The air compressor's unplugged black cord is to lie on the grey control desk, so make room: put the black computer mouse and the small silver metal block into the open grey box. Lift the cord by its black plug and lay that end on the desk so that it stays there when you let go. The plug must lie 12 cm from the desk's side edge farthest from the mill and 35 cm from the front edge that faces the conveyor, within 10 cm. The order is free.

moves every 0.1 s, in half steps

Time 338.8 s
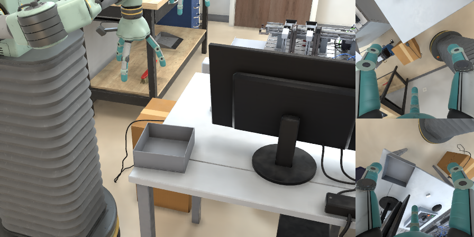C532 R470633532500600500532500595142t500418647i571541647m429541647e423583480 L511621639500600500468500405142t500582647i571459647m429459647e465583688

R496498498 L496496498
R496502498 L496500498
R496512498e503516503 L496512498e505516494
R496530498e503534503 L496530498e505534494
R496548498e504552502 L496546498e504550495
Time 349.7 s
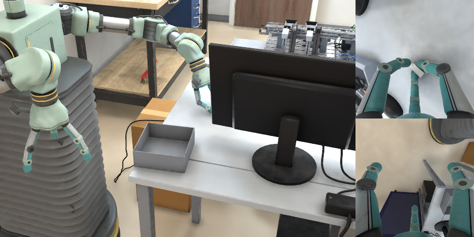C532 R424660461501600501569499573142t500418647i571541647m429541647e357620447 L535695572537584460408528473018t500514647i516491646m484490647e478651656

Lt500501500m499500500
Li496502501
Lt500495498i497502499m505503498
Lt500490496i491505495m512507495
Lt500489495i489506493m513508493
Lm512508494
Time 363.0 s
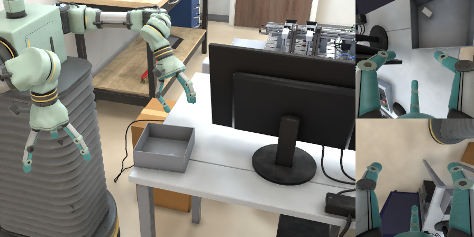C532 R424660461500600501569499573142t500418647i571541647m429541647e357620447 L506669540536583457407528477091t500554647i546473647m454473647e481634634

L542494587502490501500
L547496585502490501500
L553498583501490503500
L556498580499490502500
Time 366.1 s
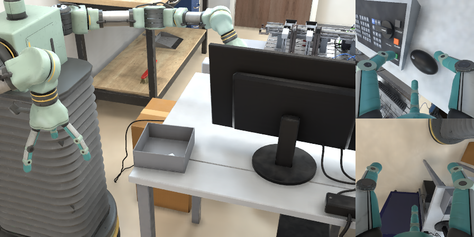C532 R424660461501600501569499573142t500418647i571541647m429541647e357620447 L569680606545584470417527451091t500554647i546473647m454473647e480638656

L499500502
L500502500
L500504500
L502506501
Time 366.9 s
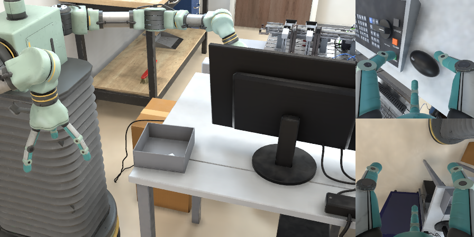C532 R424660461500600501569499573142t500418647i571541647m429541647e357620447 L570683605545584470417527451091t500554647i546473647m454473647e480639654

L502512501
L500512500
L502510501
L502510501
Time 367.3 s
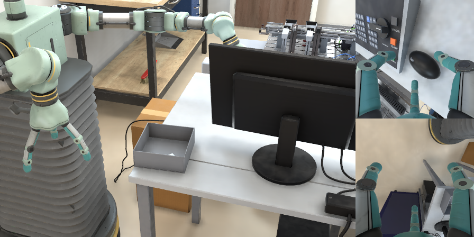C532 R424660461500600501569499573142t500418647i571541647m429541647e357620447 L571685605545584470417527451091t500554647i546473647m454473647e480640652

L502510501
L502510501
L502510501
L502510501
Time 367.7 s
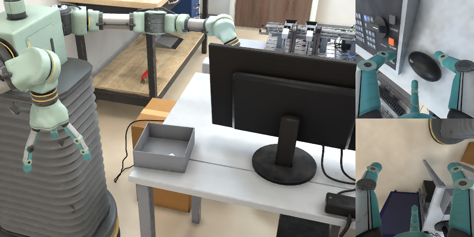C532 R424660461500600501569499573142t500418647i571541647m429541647e357620447 L572688605545584470417527451091t500554647i546473647m454473647e480641650

L502512501
L501512498
L501512498
L500510500
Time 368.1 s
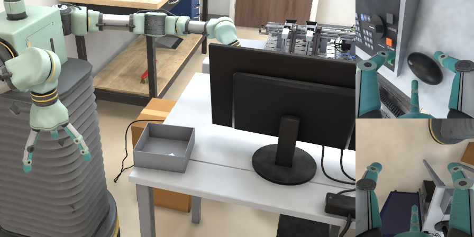C532 R424660461500600501569499573142t500418647i571541647m429541647e357620447 L573690604545584470417527451091t500554647i546473647m454473647e480642648

L502510501
L502508501
L500506500
L497504501
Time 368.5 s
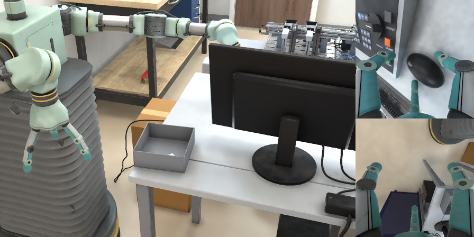C532 R424660461500600501569499573142t500418647i571541647m429541647e357620447 L574692604545584470417527451091t500554647i546473647m454473647e480643646

L497502503
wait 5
L495496502
hold
L495496502
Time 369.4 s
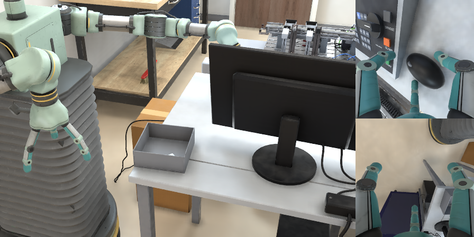C532 R424660461500600501569499573142t500418647i571541647m429541647e357620447 L574693604545584470417527451091t500554647i546473647m454473647e480643646

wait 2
Lt500495500i496502500m504502500
hold
Lt500495500i496502500m504502500
Lt500495500i496502500m504503500
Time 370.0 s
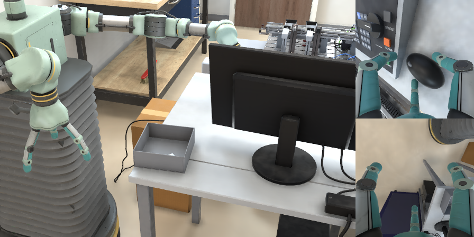C532 R424660461500600501569499573142t500418647i571541647m429541647e357620447 L574693604545584470417527451082t500549647i543475647m457475647e480643646

Lt500495500i496502500m504503500
Lt500495500i496502500m504503500
Lt500495500i496503500m504502500
Lt500495500i496503500m505502500
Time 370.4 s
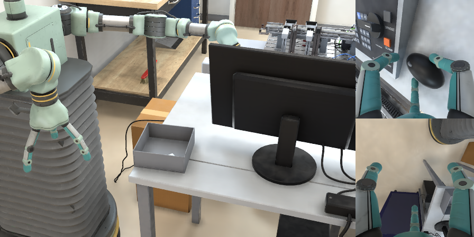C532 R424660461500600501569499573142t500418647i571541647m429541647e357620447 L574693604545584470417527451071t500542647i538478647m462478647e480643646

Lt500495500i496503500m505502500
Lt500498500i495502500m505503500
Lt500501500i495502500m500501500
Lt500501500i495502500
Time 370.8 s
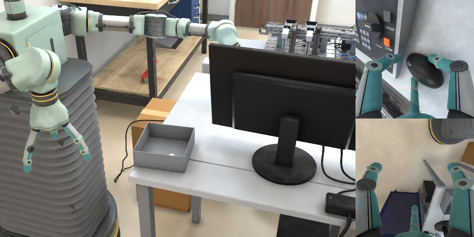C532 R424660461500600501569499573142t500418647i571541647m429541647e357620447 L574693604545584470417527451065t500541647i533481647m464478647e480643646

Li495503500
Li495503500
Li495503500
Li495503500
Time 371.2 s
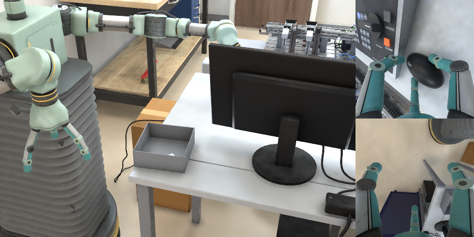C532 R424660461500600501569499573142t500418647i571541647m429541647e357620447 L574692604545584470417527451061t500542647i527484647m463478647e480643646

Li495503500
Li495503500
Li495503500
Li495503500
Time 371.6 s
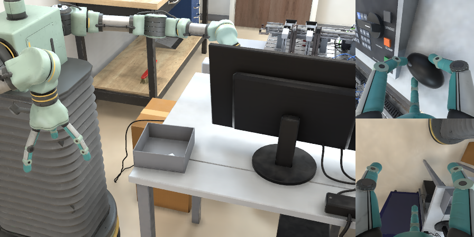C532 R424660461500600501569499573142t500418647i571541647m429541647e357620447 L574692604545584470417527451057t500542647i521487647m463478647e480643646

Li495503500
Li495503500
Li495503500
Li495503500
L495498502t500496499i495503497m505503499
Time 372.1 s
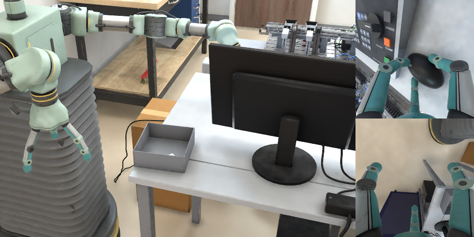C532 R424660461501600501569499573142t500418647i571541647m429541647e357620447 L574692604545584470417527451053t500542647i516490648m463479647e480643646

Lt500490498i490506494m512507497
L495500502500498500500t500486497i485509491m518511495
Lt500487497i486508492
hold
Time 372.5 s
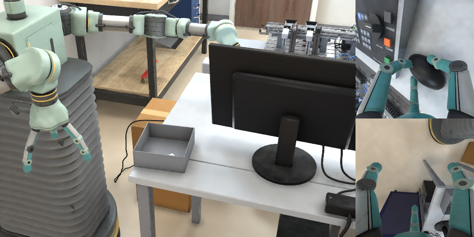C532 R424660461501600501569499573142t500418647i571541647m429541647e357620447 L574692604545584470417527451044t500538646i512493645m469479646e480643646

Lt500488497i489507494m512511496
Lm512512496
hold
hold
hold
Lm511513496
hold
hold
Li491506495
hold
Li491505495m511514496
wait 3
Lm510515495
hold
hold
L494498504
L494496504
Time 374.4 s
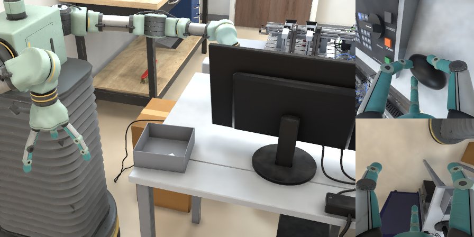C532 R424660461501600501569499573142t500418647i571541647m429541647e357620447 L574692604545584471417527451043t500538646i511493645m468481646e480643646

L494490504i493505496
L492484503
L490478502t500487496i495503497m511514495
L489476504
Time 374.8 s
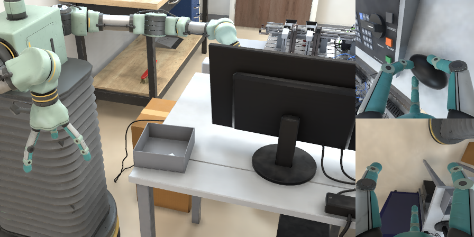C532 R424660461500600501569499573142t500418647i571541647m429541647e357620447 L573690604545584471417527451037t500535646i508496643m469484645e480642648

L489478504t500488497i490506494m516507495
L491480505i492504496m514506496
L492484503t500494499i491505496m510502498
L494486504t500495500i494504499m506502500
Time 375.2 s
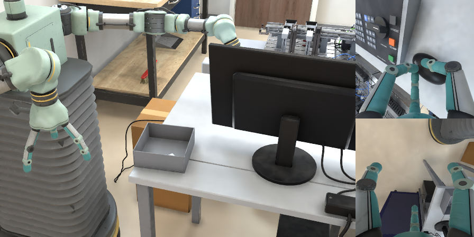C532 R424660461501600501569499573142t500418647i571541647m429541647e357620447 L572687604545584471417527451013t500523643i499501638m484491641e480641650

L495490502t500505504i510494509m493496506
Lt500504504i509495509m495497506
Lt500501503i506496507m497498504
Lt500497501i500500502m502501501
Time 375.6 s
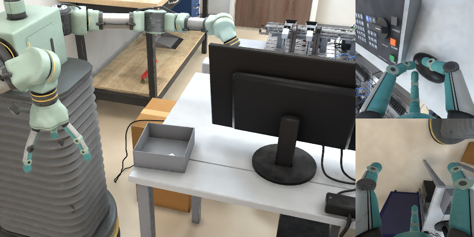C532 R424660461501600501569499573142t500418647i571541647m429541647e357620447 L572686605545584471417527451020t500525646i505497646m480489647e480640651

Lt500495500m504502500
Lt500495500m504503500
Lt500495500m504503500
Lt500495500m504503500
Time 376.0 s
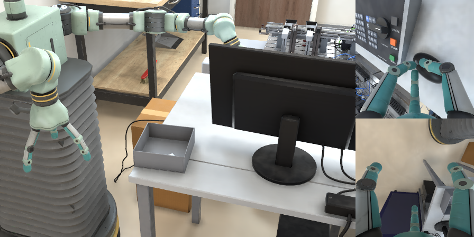C532 R424660461500600501569499573142t500418647i571541647m429541647e357620447 L572686605545584471417527451011t500519647i504498647m484491647e480640651

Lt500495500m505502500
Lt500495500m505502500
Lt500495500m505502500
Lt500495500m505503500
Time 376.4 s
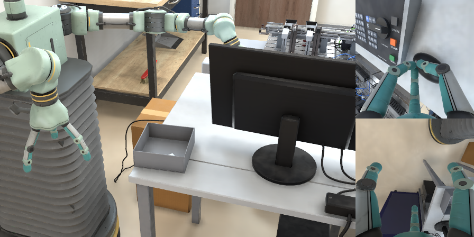C532 R424660461500600501569499573142t500418647i571541647m429541647e357620447 L572686604545584471417527451004t500513647i504498647m490494647e480640651

Lt500495500m505503500
Lt500506500i511493500m494497499
Lt500515500i518489500m486492499
Lt500521499i524486499m479488499
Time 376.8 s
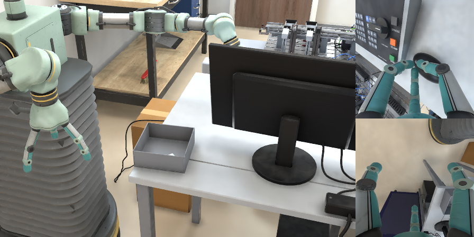C532 R424660461500600501569499573142t500418647i571541647m429541647e357620447 L572686604545584471417527451015t500517647i512493647m487492647e480640651

Lt500525500i525486500m476486500
L495496502t500527500i525486500m476486500
hold
L494496504502500501500
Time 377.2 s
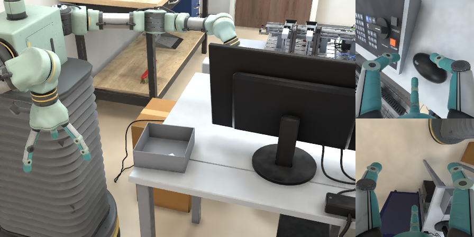C532 R424660461500600501569499573142t500418647i571541647m429541647e357620447 L572686604545584471417527451078t500548647i540477647m460477647e480640651

L494496504501500503500
hold
L493496501
hold
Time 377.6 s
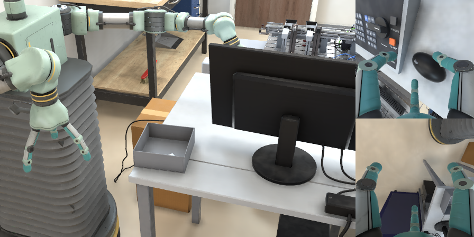C532 R424660461500600501569499573142t500418647i571541647m429541647e357620447 L571686605544585471417526451085t500551647i544475647m456475647e480640651

hold
L494498504502500501500
L494496504
hold
